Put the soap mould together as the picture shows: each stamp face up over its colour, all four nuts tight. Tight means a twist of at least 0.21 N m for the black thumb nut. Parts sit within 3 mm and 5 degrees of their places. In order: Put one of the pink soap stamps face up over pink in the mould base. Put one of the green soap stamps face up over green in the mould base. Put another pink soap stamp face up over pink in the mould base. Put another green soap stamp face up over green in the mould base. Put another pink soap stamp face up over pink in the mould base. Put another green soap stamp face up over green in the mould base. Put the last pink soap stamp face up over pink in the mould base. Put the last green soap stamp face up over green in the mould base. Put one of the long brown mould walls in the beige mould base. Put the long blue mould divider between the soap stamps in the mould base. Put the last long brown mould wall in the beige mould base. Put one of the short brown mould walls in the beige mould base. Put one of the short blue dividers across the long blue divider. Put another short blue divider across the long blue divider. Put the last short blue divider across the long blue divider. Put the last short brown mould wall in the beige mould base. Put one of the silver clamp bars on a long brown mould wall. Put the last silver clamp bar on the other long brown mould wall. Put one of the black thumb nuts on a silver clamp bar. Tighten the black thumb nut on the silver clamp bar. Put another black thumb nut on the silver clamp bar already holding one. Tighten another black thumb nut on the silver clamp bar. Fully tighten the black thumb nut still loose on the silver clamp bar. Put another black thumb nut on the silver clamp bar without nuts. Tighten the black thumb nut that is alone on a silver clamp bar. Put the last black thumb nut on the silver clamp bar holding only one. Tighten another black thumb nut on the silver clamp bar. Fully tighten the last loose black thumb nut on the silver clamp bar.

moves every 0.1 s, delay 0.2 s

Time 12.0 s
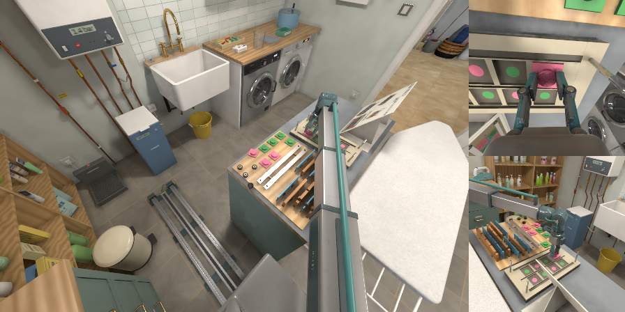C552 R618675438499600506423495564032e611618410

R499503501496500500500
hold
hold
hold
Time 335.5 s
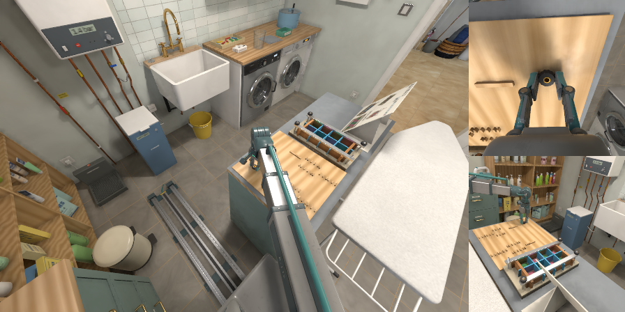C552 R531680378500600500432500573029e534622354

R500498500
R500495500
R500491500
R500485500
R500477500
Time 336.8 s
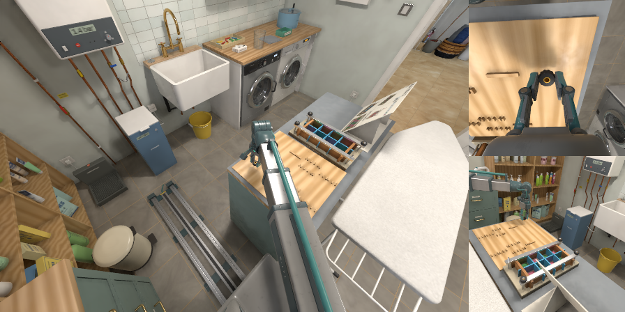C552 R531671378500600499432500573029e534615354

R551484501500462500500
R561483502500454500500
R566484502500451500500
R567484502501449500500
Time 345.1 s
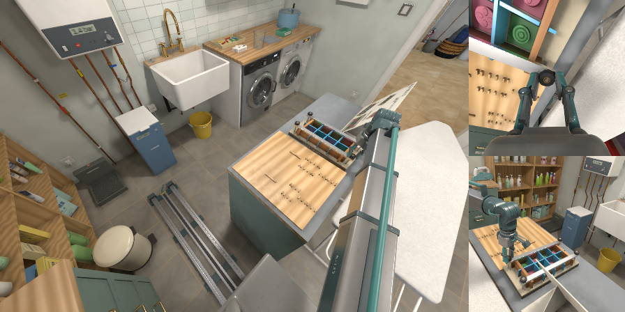C552 R652660381500600500593500462030e639605360

R500500500500440500500
R500500501500435500500
R500500501500434500500
R500500500500434500500
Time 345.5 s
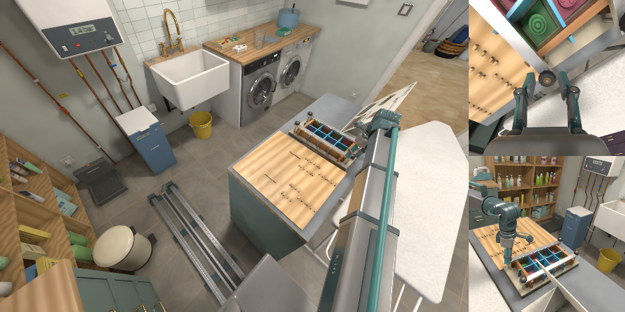C552 R652661381500600500598500518041e639605360

R500500500500435500500
R500500500500435500500
R500500500500434500500
R500500500500434500500
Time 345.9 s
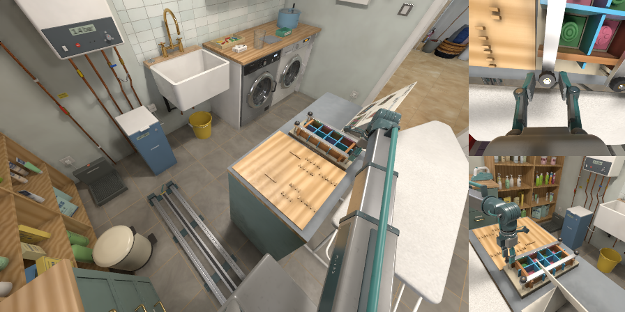C552 R652661381500600500557500582041e639605360

R500500500500434501500
R500500500500435501500
R500500500500434500500
R500500500500434500500
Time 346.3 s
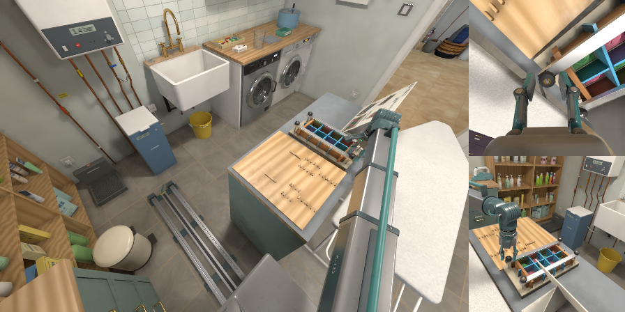C552 R652661381500600500483500599041e639605360

R500500500500434500500
R500500500500435500500
R500500500500435500500
R500499500501434500500
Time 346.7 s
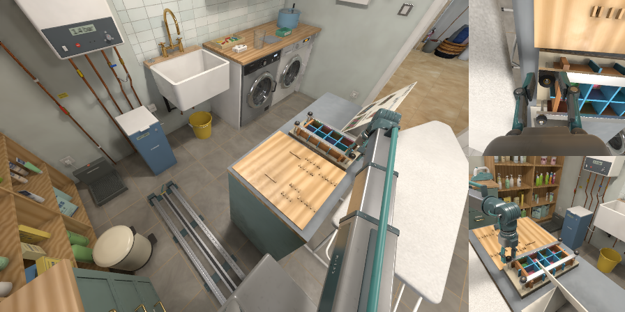C552 R652661381500600500424500565041e639605360

R500499500500434500500
R500500500500434500500
R500500500500434500500
R500500500500434500500
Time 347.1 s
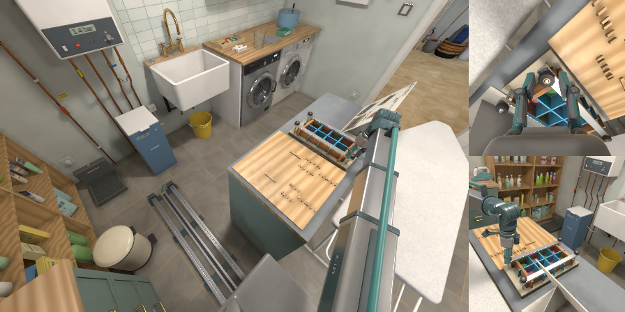C552 R652660381500600500400500493041e639605360

R500500500500435500500
R500500500500435500500
R500500500500434500500
R500500500500434500500
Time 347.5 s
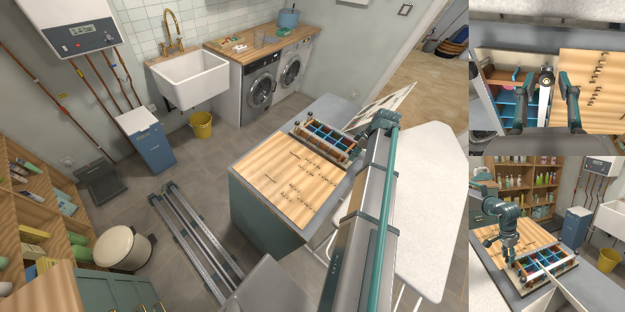C552 R652660381500600500442500419041e639605360

R500500500500434500500
R500500500500435500500
R500500500500434500500
R500500500500438501500
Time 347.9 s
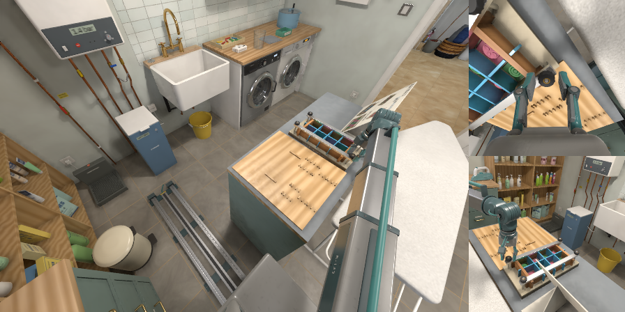C552 R652660381500600500516500401041e639605360

R500500500500456501500
R500500500500477500500
hold
hold
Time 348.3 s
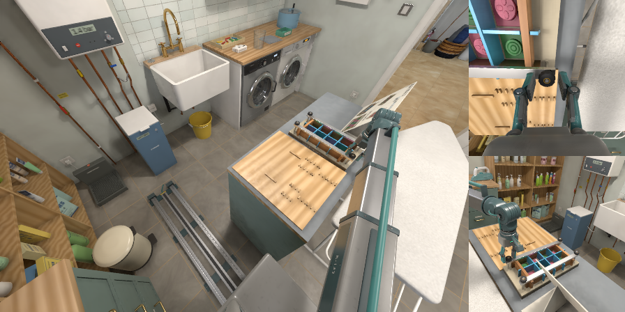C552 R652660381499600500573500431041e639605360

hold
R500500500500505500460
R500500500500513500500
R500500500500531500500
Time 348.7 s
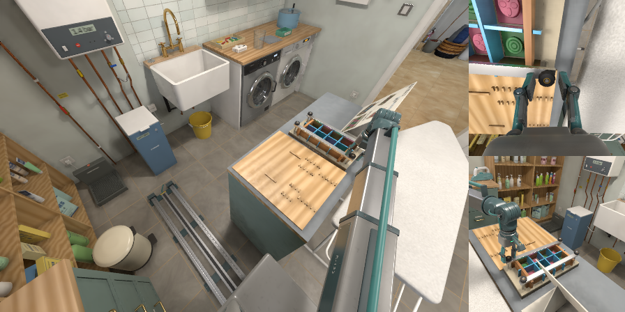C552 R652660381500600500575500434041e639605360

R500500500500548500500
R500500500500560500500
R500500500500564500500
R500500500500565500500
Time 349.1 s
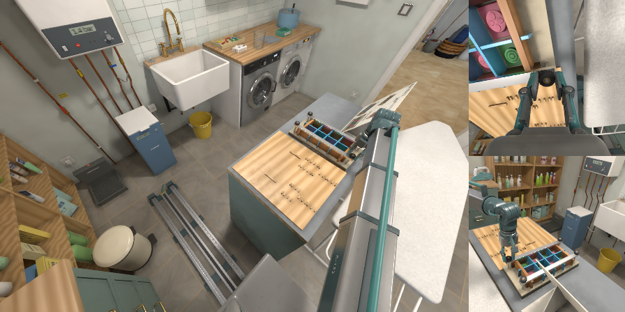C552 R652660381500600500544500410029e639605360

R500500500500566500500
R500500500500566500500
R500500500500566500500
R500500499500566500500
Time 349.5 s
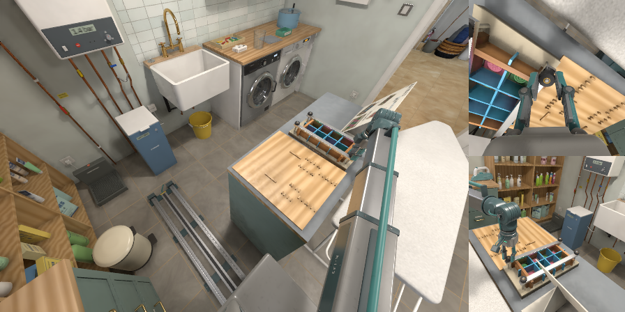C552 R652660381500600500469500405028e639605360

R500500499500566500500
R500500499500566500500
R500500499500566500500
R500500499499566500500
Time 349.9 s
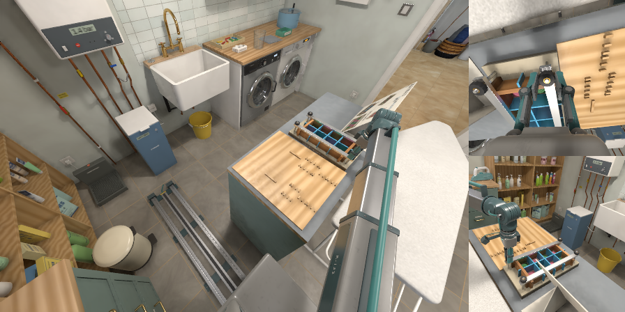C552 R652661381500600500411500455028e639605360

R500500499499566500500
R500500499499565500500
R499500499499565500500
R499500499499566500500
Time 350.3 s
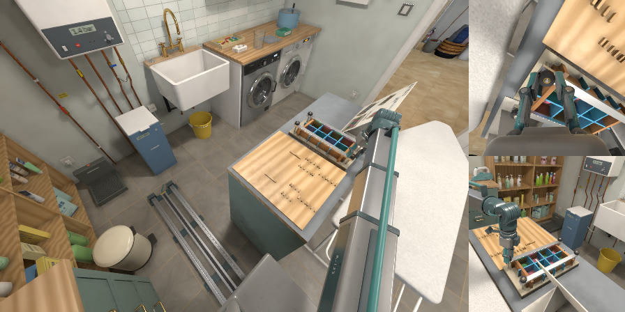C552 R652661381500600500405500531028e639605360

R499500499499566500500
R499500499499566500500
R499500499500566500500
R499500499500566500500
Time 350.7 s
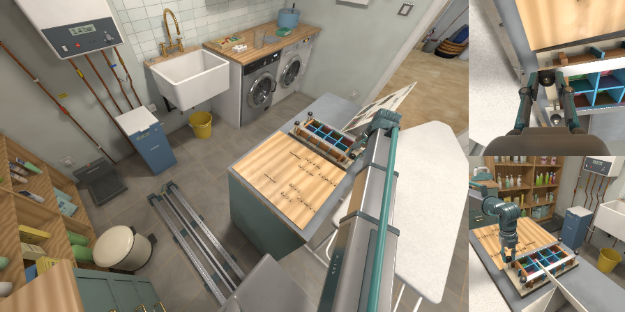C552 R652661381500600500454500589028e639605360

R499500500499566501500
R499500500499565501500
R499500500500565501500
R499500500499566500500
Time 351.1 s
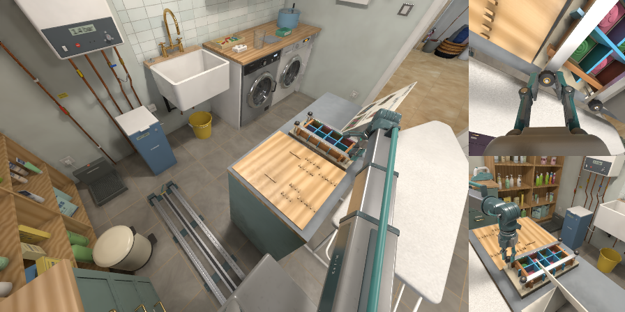C552 R652661381500600500530500595028e639605359

R499500500499566501500
R499500500500566501500
R499500500500566501500
R499500500500566501500
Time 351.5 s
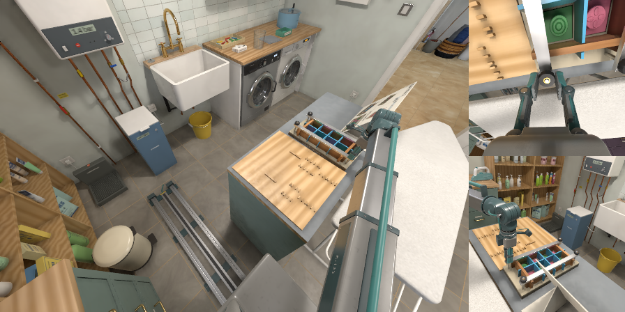C552 R652661381500600500584500555028e639605360

R500500500500562501500
R500500500500544501500
R500500500500523501500
hold
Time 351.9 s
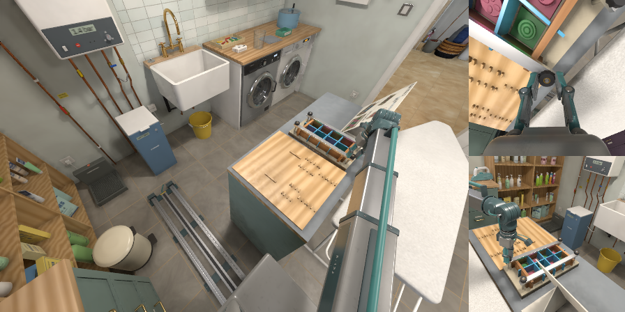C552 R652661381500600500596500473028e639605360

hold
hold
R500500500500495501515
R500500500500488501512
R500500500500470501500
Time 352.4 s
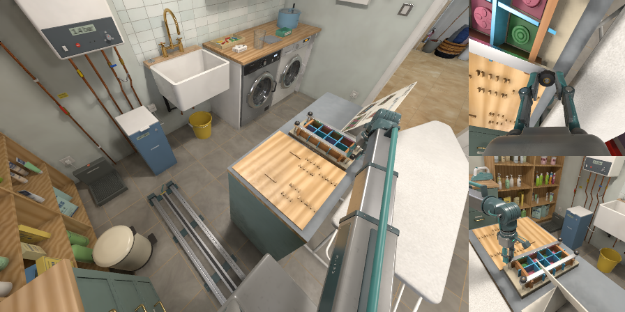C552 R652661381500600500592500461028e639606360

R500500500500453500500
R500500500501440500500
R500500500501435500500
R500500500500434500500
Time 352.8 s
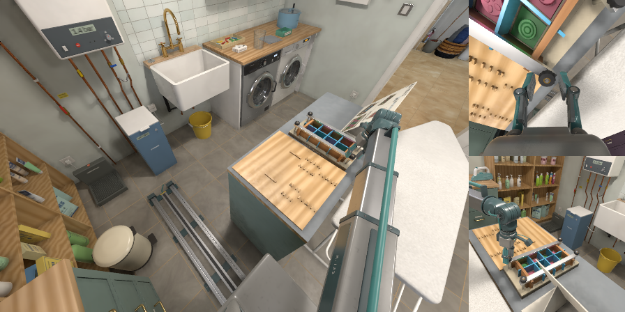C552 R652661381500600500599500489041e639606360

R500500500500434500500
R500500500500434500500
R500500500500434500500
R500500500500434500500
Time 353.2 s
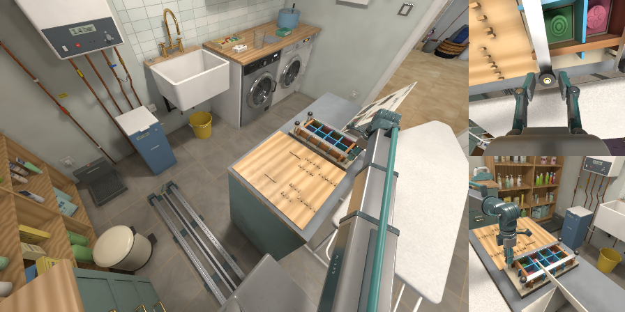C552 R652661381500600500579500562041e639606360

R500500500500435500500
R500500500500435500500
R500500500500435500500
R500500500500434500500
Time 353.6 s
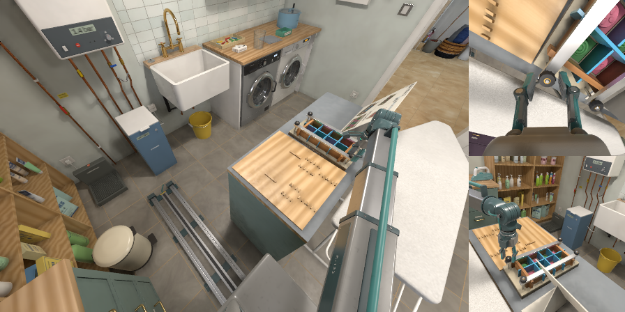C552 R652661381500600500512500599041e639606360

R500500500500434500500
R500500500500434500500
R500500500500434500500
R500500500500434500500
